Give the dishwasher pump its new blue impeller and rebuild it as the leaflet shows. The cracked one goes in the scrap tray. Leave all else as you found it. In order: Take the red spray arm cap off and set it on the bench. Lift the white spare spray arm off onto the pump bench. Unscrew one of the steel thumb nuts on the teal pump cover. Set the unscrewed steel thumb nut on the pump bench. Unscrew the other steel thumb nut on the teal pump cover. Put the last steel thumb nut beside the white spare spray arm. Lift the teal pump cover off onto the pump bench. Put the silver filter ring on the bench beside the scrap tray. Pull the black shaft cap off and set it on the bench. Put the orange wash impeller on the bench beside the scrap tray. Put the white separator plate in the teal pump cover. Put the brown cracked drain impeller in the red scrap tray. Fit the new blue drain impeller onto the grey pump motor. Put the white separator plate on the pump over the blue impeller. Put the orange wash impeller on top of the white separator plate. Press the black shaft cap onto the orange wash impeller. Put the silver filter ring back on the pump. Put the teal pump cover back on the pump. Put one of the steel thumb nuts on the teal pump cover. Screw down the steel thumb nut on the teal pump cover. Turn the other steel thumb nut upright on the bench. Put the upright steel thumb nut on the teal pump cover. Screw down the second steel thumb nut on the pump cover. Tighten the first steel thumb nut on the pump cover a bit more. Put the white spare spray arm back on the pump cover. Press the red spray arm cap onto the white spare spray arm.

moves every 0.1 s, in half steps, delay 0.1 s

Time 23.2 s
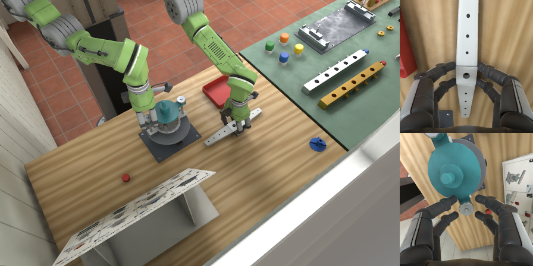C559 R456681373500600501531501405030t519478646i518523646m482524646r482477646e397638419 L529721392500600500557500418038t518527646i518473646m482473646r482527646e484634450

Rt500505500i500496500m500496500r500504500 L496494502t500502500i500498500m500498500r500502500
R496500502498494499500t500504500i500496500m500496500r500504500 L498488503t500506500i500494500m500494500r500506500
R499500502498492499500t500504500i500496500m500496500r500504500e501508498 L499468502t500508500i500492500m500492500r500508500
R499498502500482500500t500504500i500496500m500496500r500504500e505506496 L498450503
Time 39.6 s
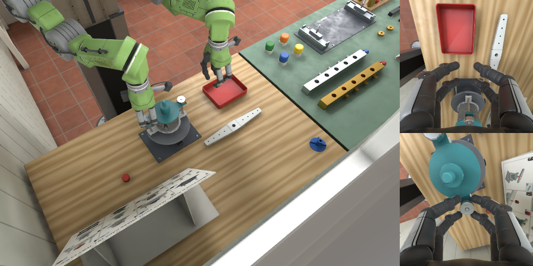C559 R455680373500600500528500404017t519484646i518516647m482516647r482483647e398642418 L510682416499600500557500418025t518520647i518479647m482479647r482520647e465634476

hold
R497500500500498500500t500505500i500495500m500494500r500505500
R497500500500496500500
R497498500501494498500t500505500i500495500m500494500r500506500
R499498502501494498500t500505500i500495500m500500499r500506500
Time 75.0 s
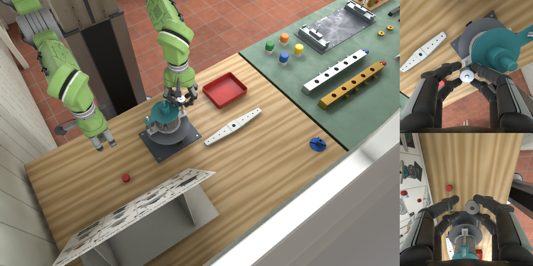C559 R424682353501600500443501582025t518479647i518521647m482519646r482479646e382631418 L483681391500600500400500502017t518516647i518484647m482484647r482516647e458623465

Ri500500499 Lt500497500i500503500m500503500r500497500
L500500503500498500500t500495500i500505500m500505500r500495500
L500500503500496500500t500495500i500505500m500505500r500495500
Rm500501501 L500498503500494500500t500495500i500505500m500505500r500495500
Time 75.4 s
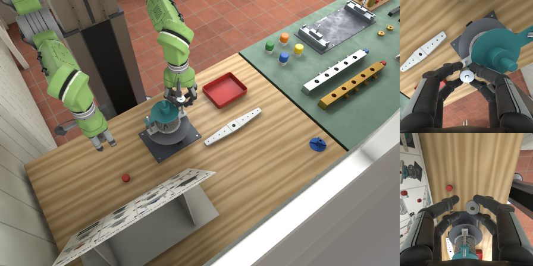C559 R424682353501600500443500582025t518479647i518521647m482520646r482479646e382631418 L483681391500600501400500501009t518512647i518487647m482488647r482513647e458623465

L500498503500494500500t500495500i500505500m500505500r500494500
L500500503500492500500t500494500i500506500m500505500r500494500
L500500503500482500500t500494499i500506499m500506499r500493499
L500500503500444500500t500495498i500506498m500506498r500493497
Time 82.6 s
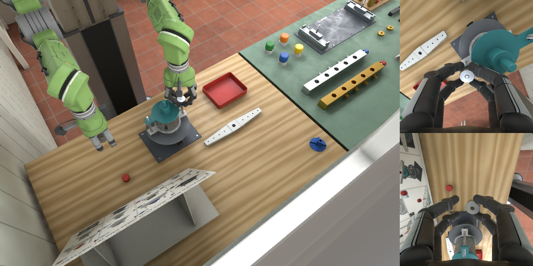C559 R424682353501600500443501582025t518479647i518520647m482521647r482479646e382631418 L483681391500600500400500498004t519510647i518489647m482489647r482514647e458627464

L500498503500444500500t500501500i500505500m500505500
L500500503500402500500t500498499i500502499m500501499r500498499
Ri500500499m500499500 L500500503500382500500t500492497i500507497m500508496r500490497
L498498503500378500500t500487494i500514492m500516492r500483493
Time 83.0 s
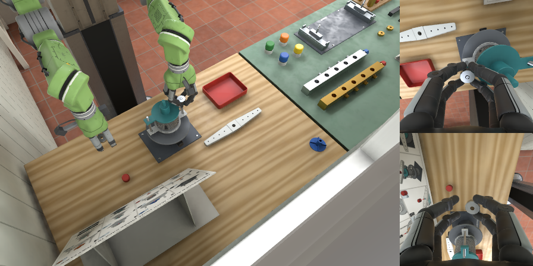C559 R424682353501600500443500582025t518479647i518520647m482521647r482479646e382631418 L483681392500600500419500442000t519508646i518494646m482490647r482513646e458630464

L498496503500378500500t500486493i500518490m500521489r500480491
L499496502500378500500i500517491
L500496500500378500500m500517491
L501496498500380500500t499491496m500516492
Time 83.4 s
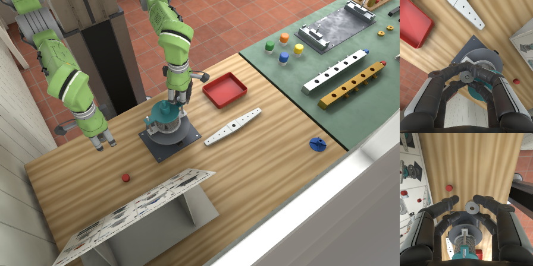C559 R424682353501600500443501582025t518479647i518520646m482520647r482479646e382631418 L482681393499600500494500400000t520503644i518497644m482495645r482508645e459634463

L501496498500378500500
L503494500500378500500
L503496500501378498500i500516492m500517492r500485493
L503496500501378498500
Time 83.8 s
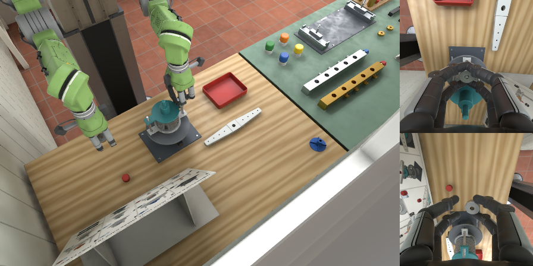C559 R424682353501600500443501582025t518479647i518520646m482520647r482479646e382631418 L481681392499600500574501433000t520502644i518496645m482494645r482508645e459639462

Ri500500501 L502496501498378499500r500485493
L502496501498378499500t499491495e502506497
L504496501500378500500e502494497
L504496501500378500500r500484492e502494497
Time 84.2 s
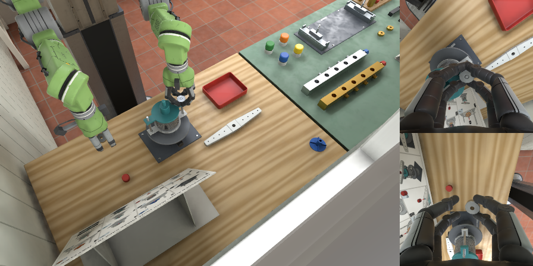C559 R424682353501600500443501582025t518479647i518521647m482520647r482479646e382630418 L481681391500600500599500516000t520502644i518496645m482495645r482507645e459641462

L503496502500378500500i500517491e502498497
Ri500500499 L503496502500380500500
L503496502500380500500e501504496
L505496503498378499500
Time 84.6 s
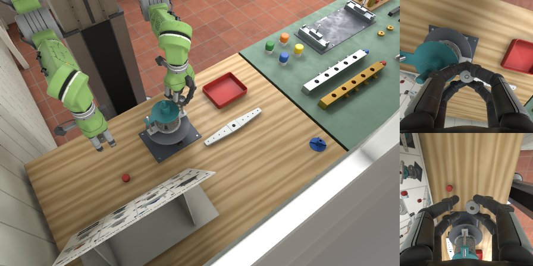C559 R424682353501600500443500582025t518479647i518520647m482520647r482479646e382630418 L481681390500600500550500586000t520502644i518496645m482496645r482507645e459642461

Rm500501500 L504496505500378500500m500517492
L504496505500378500500
L502496504500378500500m500517491
L502496504501386498500
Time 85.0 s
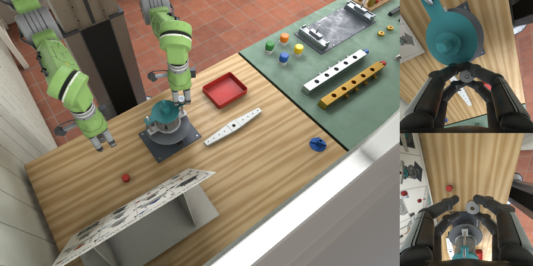C559 R424682353501600500443500582025t518479647i518521646m482521647r482479646e382630418 L482681390500600500464500593000t520501644i518496646m482496645r482507645e460645460

L502496504500428500500
Rm500499500 Lt498491496
L502496504500496500500t498493497i500514492m500513493r500487494
Lt498492496i500517491m500515492r500485493e498464510
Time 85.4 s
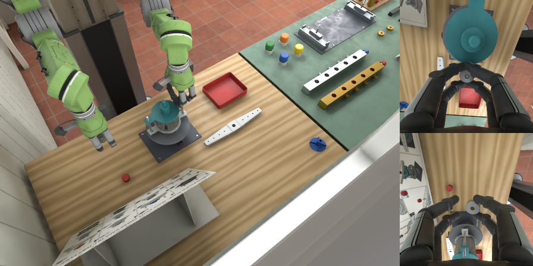C559 R424682353501600500443500582025t518479647i518521646m482521647r482479646e382630418 L483681390500600500436500577000t520501644i518496646m482497645r482507645e460646460

Lt498491495i500518490m500516491r500484492
hold
Le496466512
Lt498494497i500512494m500510495r500490495e496466512
Lt498493497i500514493m500512494r500488494e496466512
R501496506m500499499 Li500513494m500511495r500488495e496466512
Lt498492496i500515492m500513493r500486493e496466512
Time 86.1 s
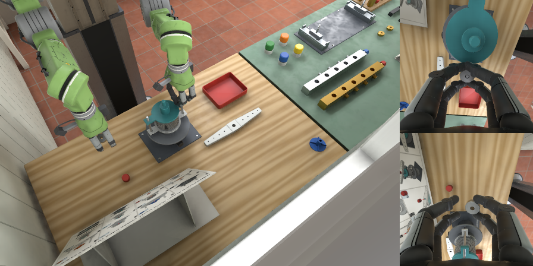C559 R424682353501600500443500582025t518479647i518521646m482521647r482479646e382630418 L483681390500600500436500577000t520502645i518496646m482497645r482508645e460646460

Lt498493496i500514493m500512494r500488494e496466512
Lt498492496i500516492m500514493r500486494e496466512
Rm500501500 Lt498491496i500517491m500515492r500485493
hold
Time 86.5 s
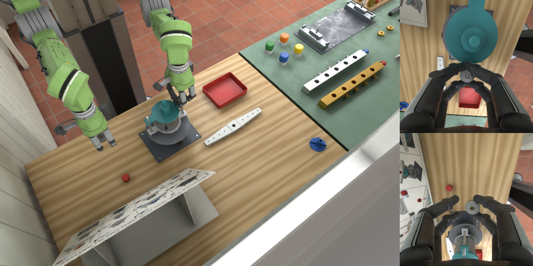C559 R424682353501600500443500582025t518479647i518521646m482520646r482479646e382630418 L483681390500600500436500577000t520502645i518496646m482498645r482508645e460646460

Ri500499501 Lt499493496i500514492m500512493r500487493
Rm500500501 L499498504500504500500t499501499i500504497m500502498r500495498
Rm500500501 L499498504500506497500t499511501i500493500m500490501r500505500
Ri500499500 L499498504500506497500t499515502i500488501m500486502r500508501
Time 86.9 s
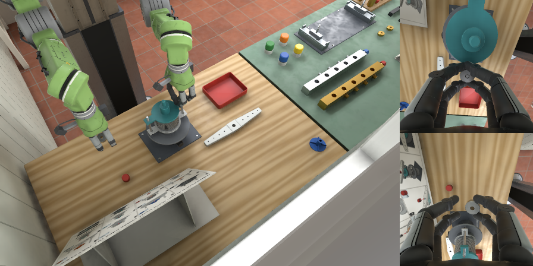C559 R424682353501600500443500582025t518479647i518520647m482521647r482479646e382630418 L483681390500600500438500578000t521502645i518495646m482497645r482508646e460646460

L499498504500506500500t498515502i500487501m500486502r500509501
Ri500500499 L499498504502508501500t498510501i500490501m500489501r500507501
L500498503500536500500t499503500i500496500m500497500r500503500
L500498500500580500500t500499500i500501500r500500501
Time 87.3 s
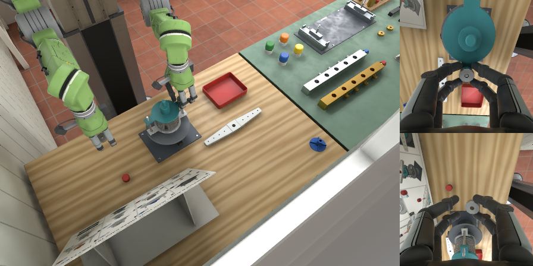C559 R424682354501600500443501582025t518479647i518520647m482521647r482479646e382630418 L483681391501600501443500582021t518519647i518482647m482482647r482517646e460645460

L499500502500610500500i500502500m500502500r500499500
L499498502500620500500t500498500
Rm500500499 L498500503500620500500
L498498503500620500500
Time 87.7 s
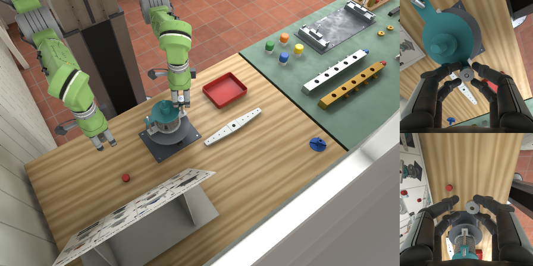C559 R424682353501600500443500582025t518479647i518520647m482521647r482479646e382630418 L482681390501600500519500598017t519517647i518484647m482484647r482516647e459642461

L499498504500622500500
L500498503500622500500
L499498502500620500500
L499498502500620500500
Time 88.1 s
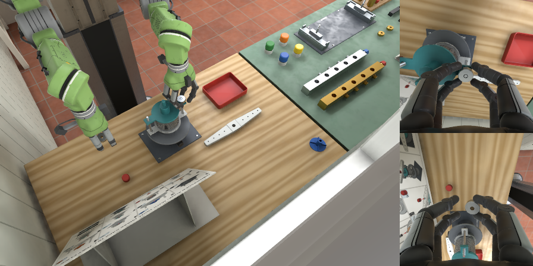C559 R424682353501600500443500582025t518479647i518520647m482521646r482479646e382630418 L482681391500600499588500547017t519516647i518484647m482484647r482516647e459638462

L499498502500620500500
L500498503500622500500
Rm500499501 L500500503500622500500
L500498503500620500500
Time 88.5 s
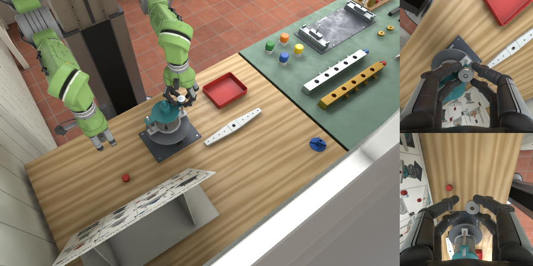C559 R424682353501600500443500582025t518479647i518520647m482521646r482479646e382630418 L481681391500600500592500461017t519516647i518484647m482484647r482516647e459634463

L498498503500620500500
L498498503500622500500
L500500503498622499500
Ri500501500 L500498503498620499500
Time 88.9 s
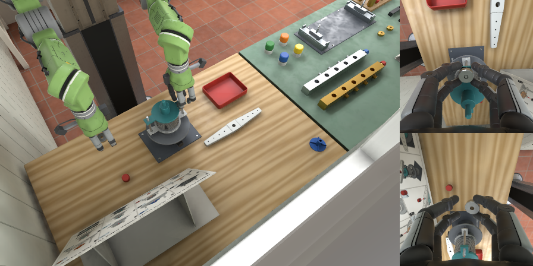C559 R424682353501600500443500582025t518479647i518520647m482520647r482479646e382630418 L482681392499600500528500404017t519516647i518484647m482484647r482516647e458630464

Rm500500499 L499498504500620500500
L499498502500622500500
L499500502500622500500
Rm500501500 L499498502500620500500e500490500
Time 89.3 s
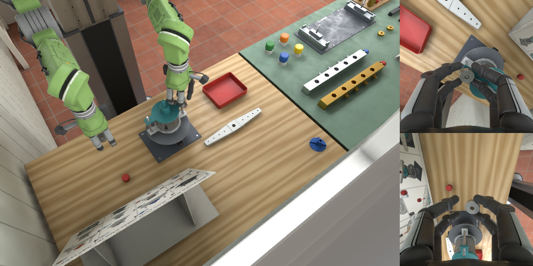C559 R424682353501600500443500582026t518479647i518521647m482520647r482479646e382630418 L483681392500600500452500412017t519516647i518484647m482484647r482516647e458627464

Ri500499499 L500498503500622500500e501498498
L500498503500622500500
L500500503500594500500
L499498502500548500500e501500498
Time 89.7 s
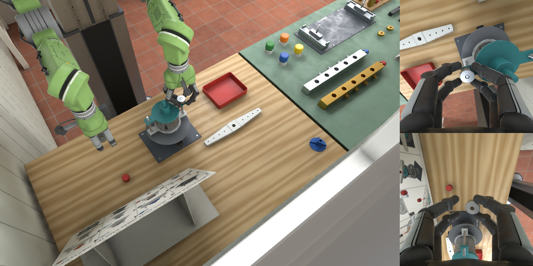C559 R424682353501600500443500582025t518479647i518521646m482520646r482479646e382630418 L483681391500600501400500491017t519516647i518484647m482484647r482516647e458625464

hold
hold
R499498502i500500501
hold
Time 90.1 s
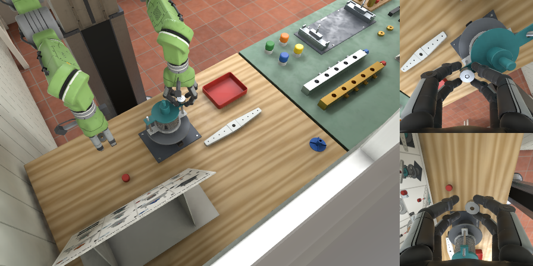C559 R424682353501600500443500582025t518479647i518520646m482521646r482479646e382631418 L483681391500600501400500503017t519516647i518484647m482484647r482516647e458625464

hold
R499500502i500499500
hold
R499498502
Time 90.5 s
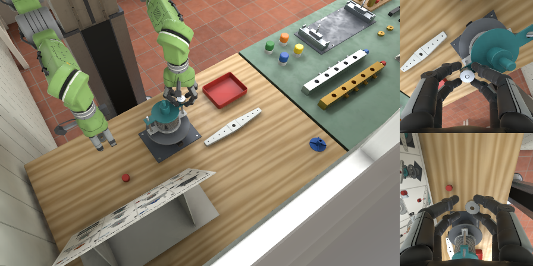C559 R424682353501600500443500582025t518479647i518521647m482521646r482479646e382631418 L483681391500600501400500502017t519516647i518484647m482484647r482516647e458625464

hold
hold
L499500504499498502500t500497500i500503500m500503500r500497500
L499498504499496502500t500495500i500505500m500505500r500495500
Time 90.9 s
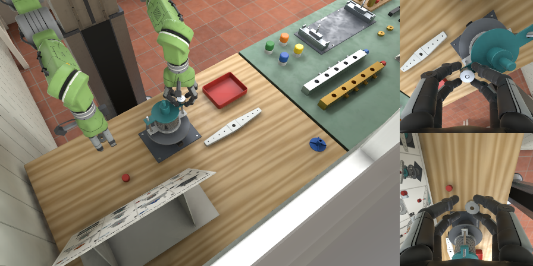C559 R424682353501600500443500582025t518479647i518521647m482521646r482479646e382631418 L483681391500600501400500502016t519516647i518484647m482484647r482516647e458625464

L500498503500494500500t500495500i500505500m500505500
L499498502500494500500t500495500i500505500m500505500r500495500
L499500502500492500500t500495500i500505500m500505500r500495500
Ri500499499 L500500503500482500500t500495500i500505500m500505500r500495500
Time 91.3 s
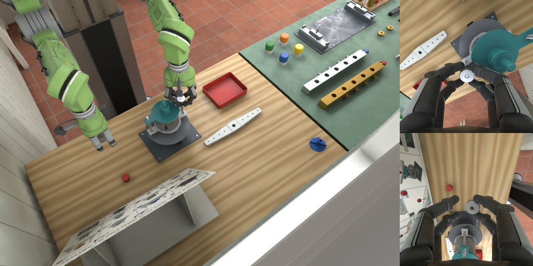C559 R424682353501600500443500582025t518479647i518521647m482521646r482479646e382631418 L483681391500600500400500498005t519510647i518489647m482489647r482512647e458626464

L500500503500444500500t500495500i500505500m500506500r500494500
L500500503500404500500t500498499i500502499m500502499r500497499
L500500503500382500500t500492497i500510496m500510496r500489496
L502500501500378500500t500487494i500518491m500518491r500482491
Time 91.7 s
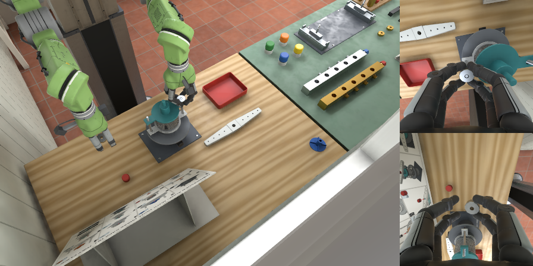C559 R424682353501600500443501582024t518479647i518520646m482521647r482479646e382631418 L483681392499600500419500441000t519508647i518492647m482492647r482509647e458629464

L502500501500378500500t500484492i500522489m500522489r500478489
L502498501501378498500r500479489
Ri500501501 L502498501501378498500t499486493
L503498500498378499500
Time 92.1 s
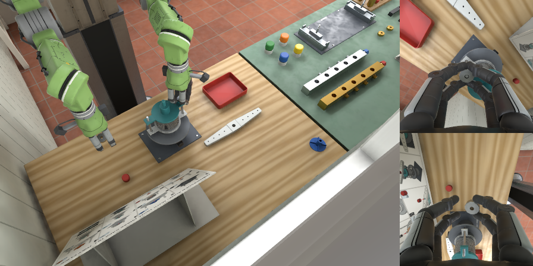C559 R424682353501600500443501582024t518479647i518520646m482521647r482479646e382631418 L482681392499600500495500400000t520506646i518494646m482495646r482505646e459633463

L504498501498378499500
Rm500499501 L503496502500378500500
L503496502500378500500
Rm500499500 L503498502500380500500
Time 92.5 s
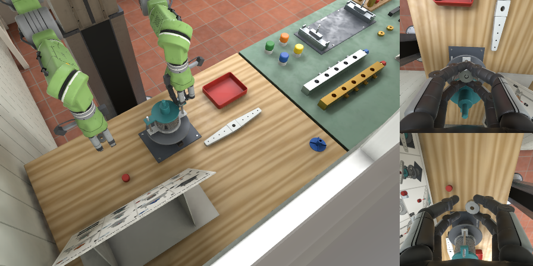C559 R424682353501600500443500582026t518479647i518521647m482521647r482479646e382631418 L481681392499600499574500433000t520504646i518495646m482495646r482504646e459638462

L503496502500378500500
Ri500499499 L503496502500378500500e501504496
L503496502500378500500
L503496502500378500500e502502494
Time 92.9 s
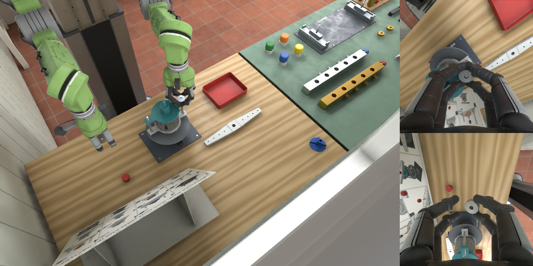C559 R424682353501600500443501582025t518479647i518520646m482520647r482479646e382630418 L481681391500600499599500516000t520504646i518495646m482495646r482504646e459641462

L503496502500378500500e503500495
Rm500501500 L503498502500378500500e502498497
L503498502500378500500e502498497
L503496502500378500500e501498498
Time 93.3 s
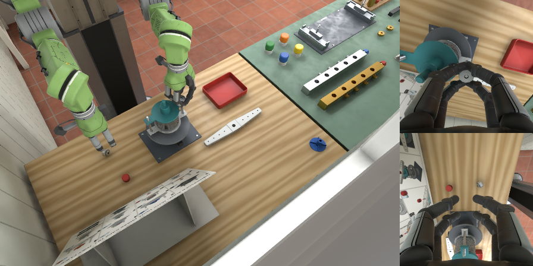C559 R424682353501600500443500582024t518479647i518520646m482520647r482479646e382630418 L482681390500600500550500587000t520504646i518495646m482495646r482504646e459641461

L502496501500378500500e501498498
L502496501500378500500e502498497
L500496503500378500500e502498497
L500496503500386500500
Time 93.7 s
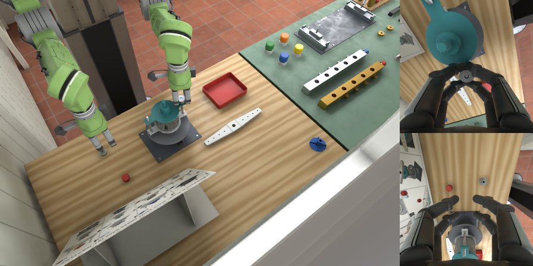C559 R424682353501600500443500582024t518479647i518520646m482521647r482479646e382630418 L482681390500600500464500593000t520504646i518496646m482496646r482504646e459641461

L500496503500428500500
L500496503498474499500
L500496503498496499500
hold
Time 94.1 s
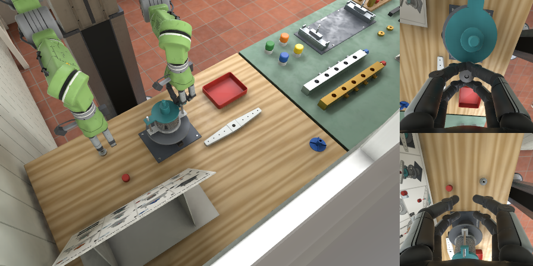C559 R424682353501600500443500582024t518479647i518520646m482521647r482479646e382630418 L483681391501600500436500577000t520504646i518496646m482496646r482504646e459642461

Li500518490r500483491
L500496503500502500500t499494496i500511494m500511494r500489494
Re501502498 L500496503500504500500t499504499i500498498m500498498r500502498e501488498
L500496503500506500500t499511501i500489501m500489501r500511501
L500496503500506500500t499512501i500488501m500488501r500511501
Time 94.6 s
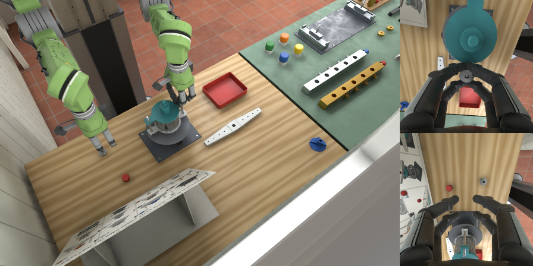C559 R424682353500600500443500582024t518479647i518520646m482521647r482479646e382630418 L483681391500600500438500578000t520507645i518494645m482494645r482507645e459641461

L500498503500508500500t499511501i500488501m500488501r500511501
L499500504500518500500t499505501i500493501m500495501r500507501
L499500504500556500500t499500500i500499500m500499500r500502500
L499500502500596500500t500498500r500499500
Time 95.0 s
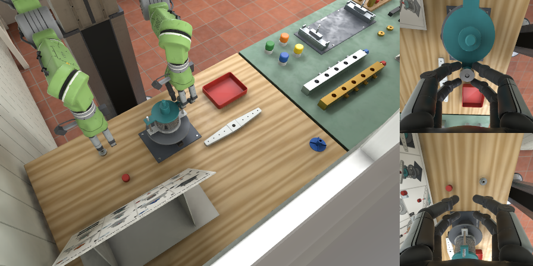C559 R424682353501600500443500582024t518479647i518520646m482521647r482479646e382630418 L483680391501600500448500585021t518519647i518482647m482483647r482518647e459640462

L499500502500616500500r500498500
L499498502500622500500
L499498504500622500500
L500498503500622500500
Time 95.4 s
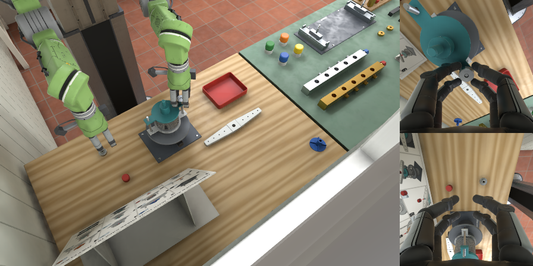C559 R424682353501600500443500582024t518479647i518520646m482521647r482479646e382630418 L482681390501600500529500596017t518517647i518483646m482483647r482517647e459636463

L499500502500622500500
L499498502500622500500
L499498502500620500500
L500498503500622500500
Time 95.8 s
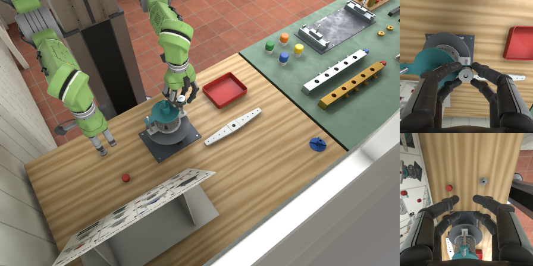C559 R424682353501600500443500582024t518479647i518520646m482521647r482479646e382630418 L481680391500600500593500538017t519516647i518483646m482483647r482516647e459633463

L500500503500622500500
L499498502500620500500
L499498502498620499500
L498498503498622499500
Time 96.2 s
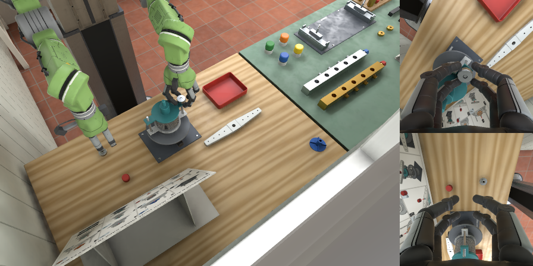C559 R424682353501600500443500582024t518479647i518520646m482521647r482479646e382630418 L481681391500600500592500462017t519516647i518483646m482483647r482516647e459630464

L499498504500622500500
L499498502500622500500
L499498502500622500500e501494498
L499500502500620500500
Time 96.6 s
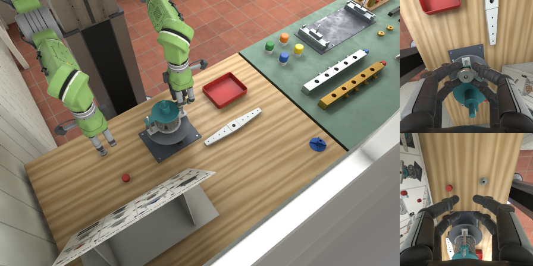C559 R424682353501600500443500582024t518479647i518520646m482521647r482479646e382631418 L482681392500600500517500401017t519516647i518483646m482483647r482516647e458626464

L499498502500620500500e501500498
L500498503500620500500e501502498
L499498504500622500500e500504500
L499498504500622500500
